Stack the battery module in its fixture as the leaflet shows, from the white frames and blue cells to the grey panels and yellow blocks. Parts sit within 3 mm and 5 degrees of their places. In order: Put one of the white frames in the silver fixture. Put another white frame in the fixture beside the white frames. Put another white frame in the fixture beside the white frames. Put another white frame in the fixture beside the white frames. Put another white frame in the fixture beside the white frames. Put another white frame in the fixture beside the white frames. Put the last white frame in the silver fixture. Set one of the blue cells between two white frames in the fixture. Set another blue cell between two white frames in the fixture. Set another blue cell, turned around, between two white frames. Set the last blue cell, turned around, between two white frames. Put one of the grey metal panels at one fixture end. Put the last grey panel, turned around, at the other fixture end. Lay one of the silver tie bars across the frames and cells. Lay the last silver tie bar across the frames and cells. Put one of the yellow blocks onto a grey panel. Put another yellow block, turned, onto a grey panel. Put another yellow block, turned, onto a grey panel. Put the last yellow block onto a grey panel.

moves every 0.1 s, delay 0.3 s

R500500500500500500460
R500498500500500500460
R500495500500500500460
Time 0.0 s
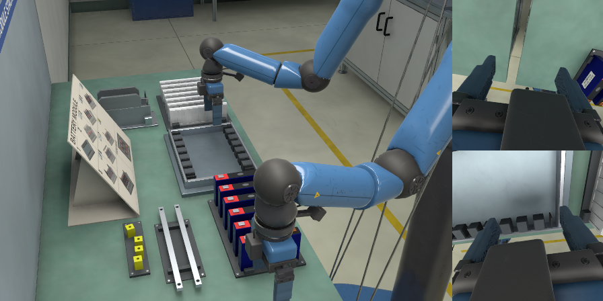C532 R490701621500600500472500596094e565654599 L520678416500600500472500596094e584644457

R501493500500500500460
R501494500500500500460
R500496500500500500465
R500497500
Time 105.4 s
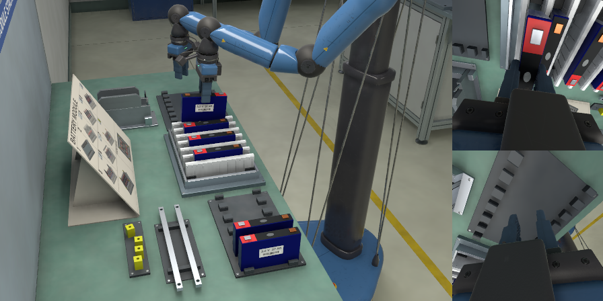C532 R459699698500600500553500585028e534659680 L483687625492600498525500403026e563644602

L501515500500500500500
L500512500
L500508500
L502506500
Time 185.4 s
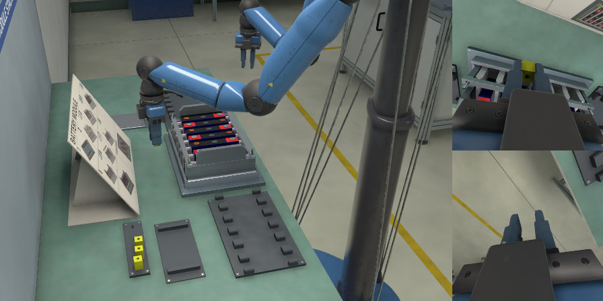C532 R522699721500600500402500519024e567659658 L448698582500600500467500594019e522648553

L507490553501503500500
L507491551501503500500
L506493546500503500500
L505497533
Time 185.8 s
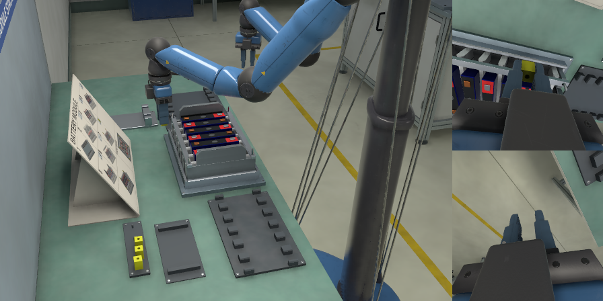C532 R522699721500600500402500519024e567659658 L452694605500600499471501596019e520644564

L503501518501501500500
L501502508
L500501503
hold
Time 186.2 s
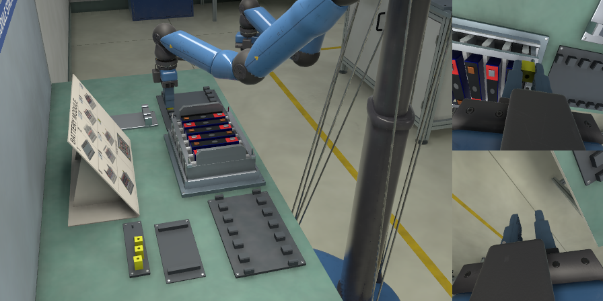C532 R522699721500600500402500519024e567659658 L454691625500600499475501597019e517636575

hold
hold
L503506501
L505511501
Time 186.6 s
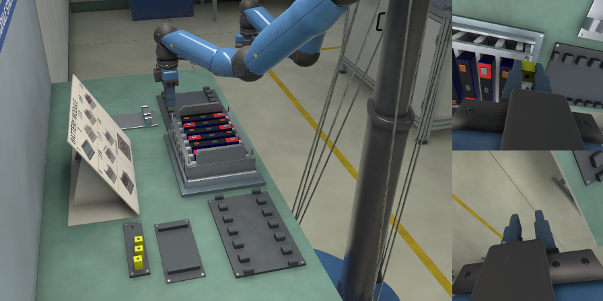C532 R522699721500600500402500519024e567659658 L455692627500600500476500597019e516636576

L503511501
L501509500
L500508500
L500507500
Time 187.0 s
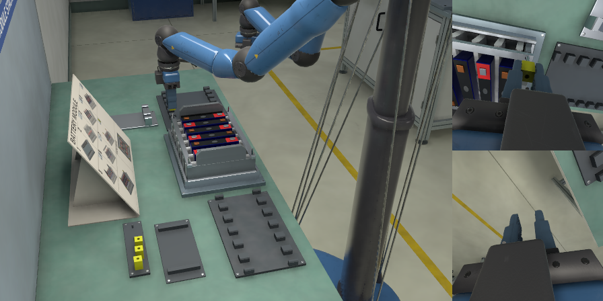C532 R522699721500600500402500519024e567659658 L456695628500600500475500597019e517636576

L500508500
L500511500
L500511500
L500510500
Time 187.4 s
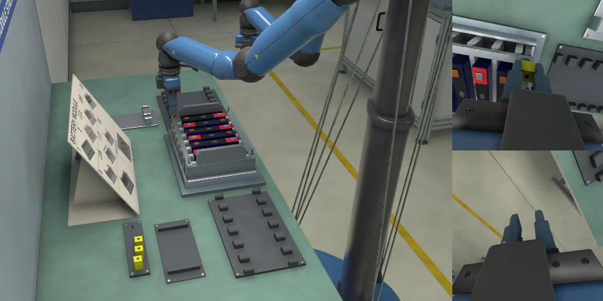C532 R522699721500600500402500519024e567659658 L456699628500600500475500597019e517636576

L501510499
L501510499
L500504500
L500498500
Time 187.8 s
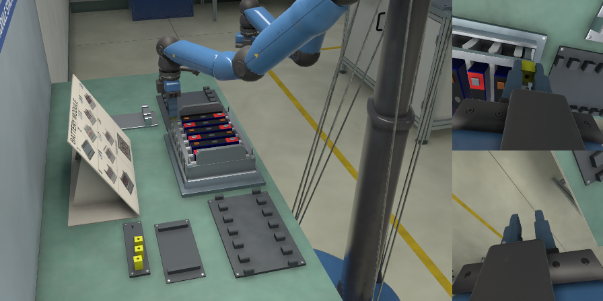C532 R522699721500600500402500519024e567659658 L456702628500600500476500597019e517635577

L500497500
hold
hold
L501497500500500500512
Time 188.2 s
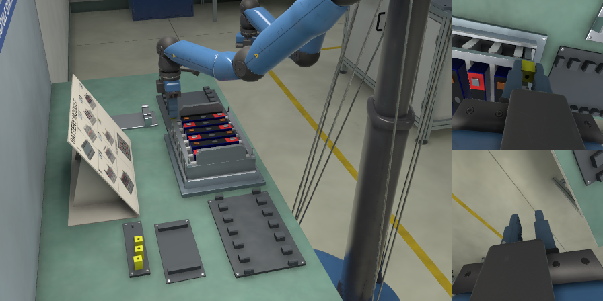C532 R522699721500600500402500519024e567659658 L456702628500600500476500597019e517636577

hold
hold
L500498500
hold
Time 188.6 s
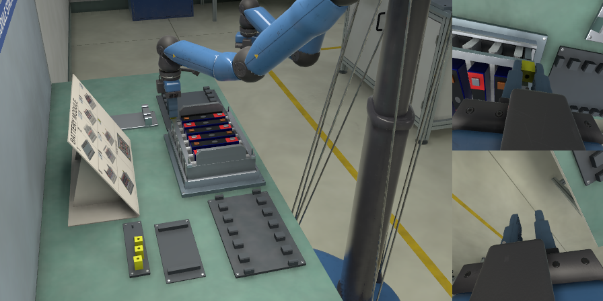C532 R522699721500600500402500519024e567659658 L456702628500600500476500597019e517636577

hold
L501500499
L500497499
L500494500
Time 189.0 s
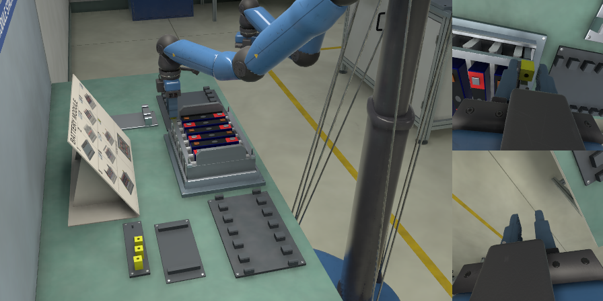C532 R522699721500600500402500519024e567659658 L456701628500600500476500597031e517636577

L500489500
L501485497500501500500
L499484483500506500500
L498486466500512500500
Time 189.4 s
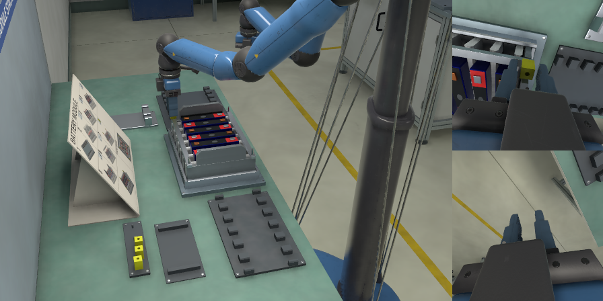C532 R522699721500600500402500519024e567659658 L456699628500600500476500597031e517636576

L497495455500515500500
L496504450500517500500
L496508449500518499500
L496508450500518500500
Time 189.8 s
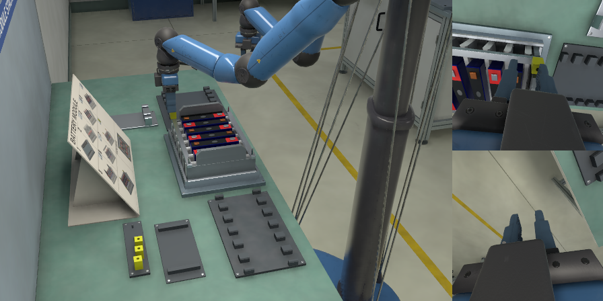C532 R522699721500600499402500519024e567659658 L455693618500600500488500599031e520642568

L496508450499517500500
L497508450499517500500
L497507450499518500500
L497507450499518500500
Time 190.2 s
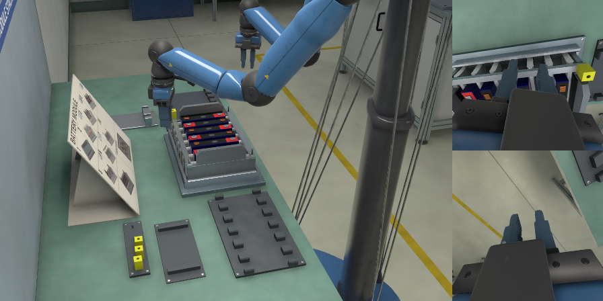C532 R522699721500600500402500519024e567659658 L453696598500600501512499599031e523647559

L496507450500517500500
L496507450500517500500
L496508450499518500500
L496507450499518500500
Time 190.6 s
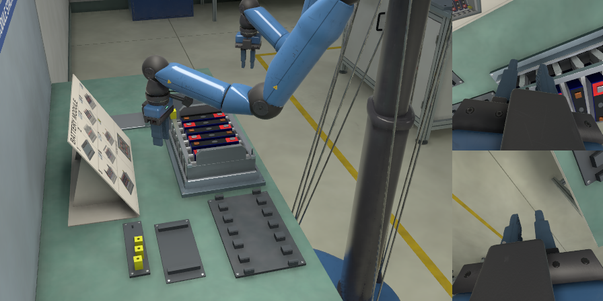C532 R522699721500600500402500519024e567659658 L452699576500600500538500592031e527651550

L497507450500517500500
L497507450500517500500
L496507450499518500500
L496507450499518501500
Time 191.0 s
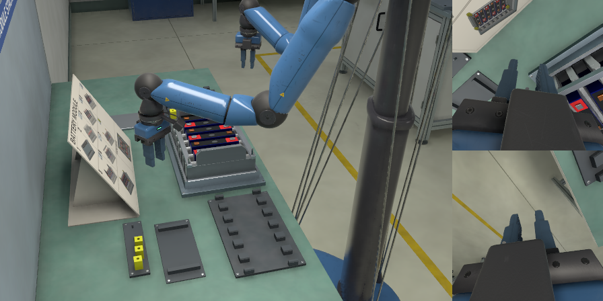C532 R522699721500600500402500519024e567659658 L450703554500600500561500579031e528653542

L496507450499518501500
L496507450499518500500
L496507450500517500500
L496507451500517500500
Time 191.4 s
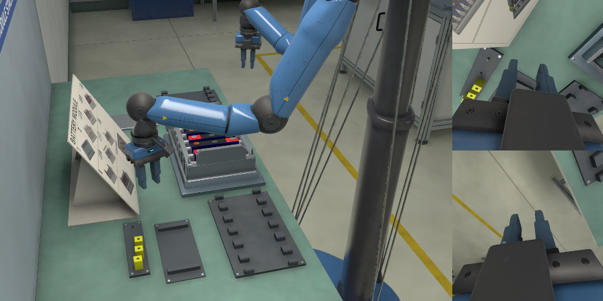C532 R522699721500600500402500519024e567659658 L448706528500600500582500557031e527652533

L497506453499517500500
L497505458499515501500
L498504470499511501500
L499502483500506500500
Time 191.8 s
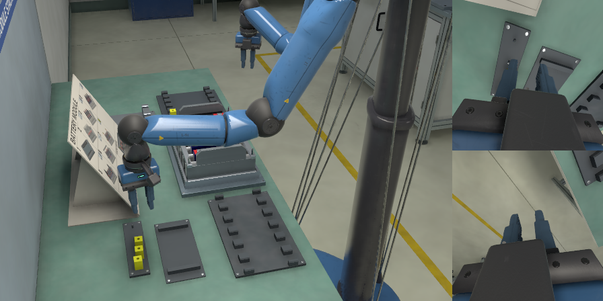C532 R522699721500600500402500519024e567659658 L446710506500600501594499533031e522649525

L499500492500503500500
L499500497
L500500499
hold
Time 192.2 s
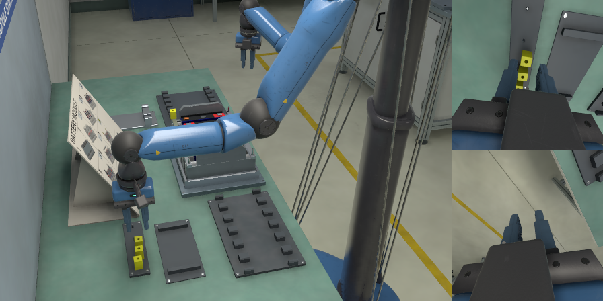C532 R522699721500600500402500519024e567659658 L445711495500600501598500519031e520648521

hold
L501505500500499500500
L501512500500498500500
L501520501500497500500
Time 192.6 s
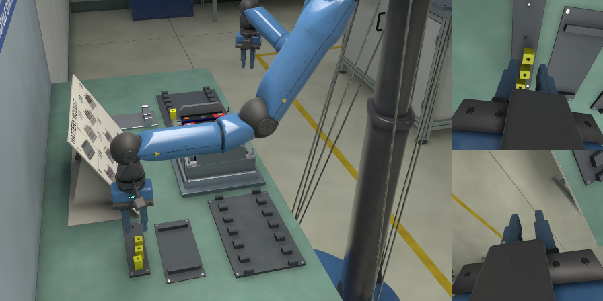C532 R522699721500600500402500519024e567659658 L445711494500600500598500518031e520647520

L500525501500497500500
L500522500
L500514500
L500507500
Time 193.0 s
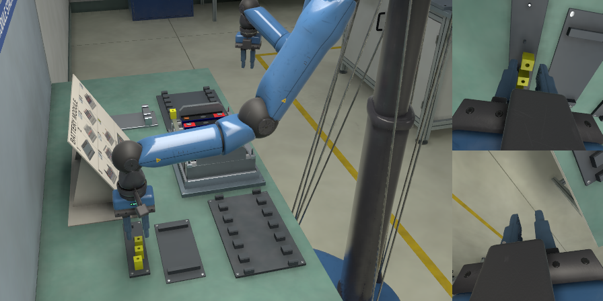C532 R522699721500600500402500519024e567659658 L445718494500600500598500522031e520647520

hold
hold
L501499500499500500478
hold
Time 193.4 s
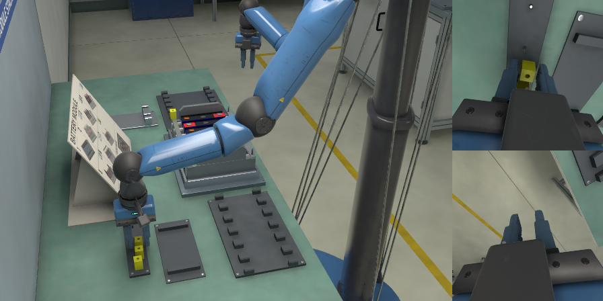C532 R522699721500600500402500519024e567659658 L445724494500600500597500522031e518646520

hold
hold
L500500500
hold
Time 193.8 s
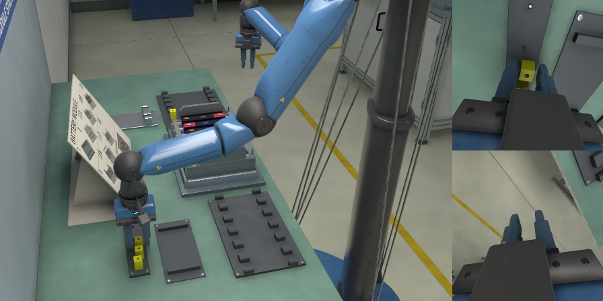C532 R522699721500600500402500519024e567659658 L445724494500600500597500522030e519646520

L500499500
L500494500
L501487502500499500500
L505480512501496500500
L509475525501492500500
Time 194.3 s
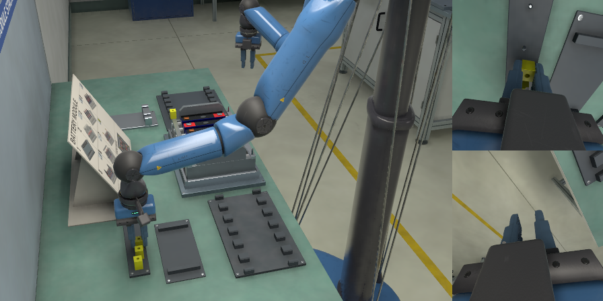C532 R522699721500600500402500519024e567659658 L445724494500600500597500522019e518646520

L514477537500489500500
L518482544500486500500
L519486547500485499500
L518487548501485499500
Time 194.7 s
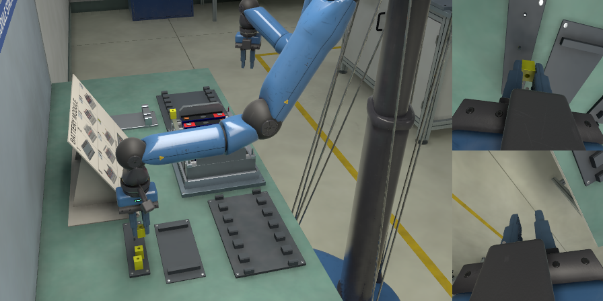C532 R522699721500600500402500519024e567659658 L447715500500600500596500528019e523650523

L518486547501485499500
L518486547501485499500
L518486547501485500500
L518486548500485500500
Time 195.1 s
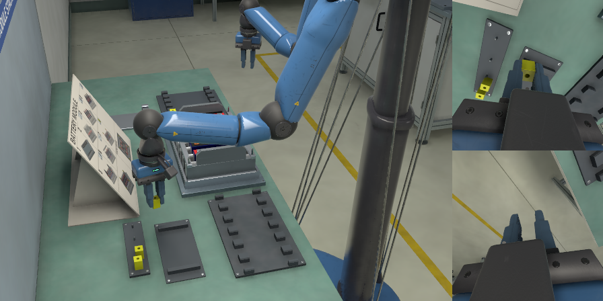C532 R522699721500600500402500519024e567659658 L456707522500600500586501551019e536656533

L519486548500486499500
L518487547501485499500
L518487547501485500500
L518488548501485500500
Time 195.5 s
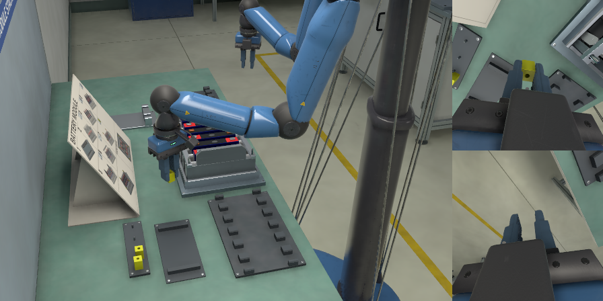C532 R522699721500600500402500519024e567659658 L464701543499600499572501569019e543658538

L518490548501485500500
L518492549501485500500
L519494549501485500500
L519495549501484500500
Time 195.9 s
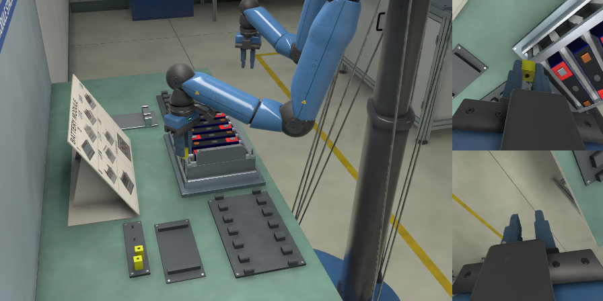C532 R522699721500600500402500519024e567659658 L472695564499600500555501584019e546659542

L518497549501484500500
L518497550501485500500
L518497549501485499500
L519497549501484499500
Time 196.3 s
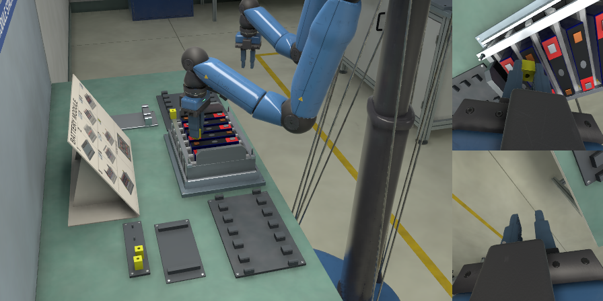C532 R522699721500600500402500519024e567659658 L479693582499600500537501593019e547658546

L519497550501484500500
L518496550501485500500
L518496549500485499500
L518497549500485499500
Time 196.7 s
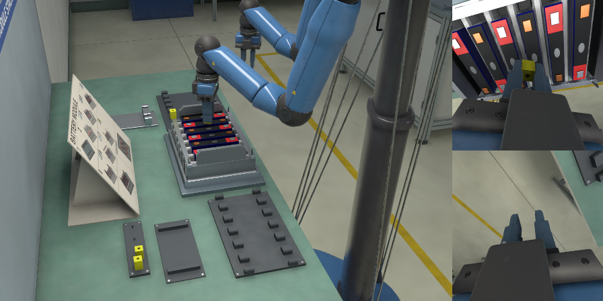C532 R522699721500600500402500519024e567659658 L488692604499600500514500599019e545657553

L518498546501485500500
L516500541501487500500
L511503529501491500500
L506505515500495500500
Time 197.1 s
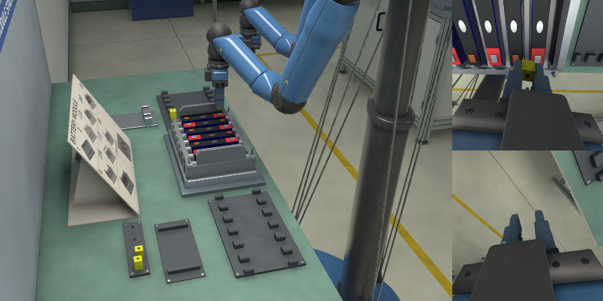C532 R522699721500600500402500519024e567659658 L496690626500600499490501600019e543653565

L502505506
hold
L500500500
hold
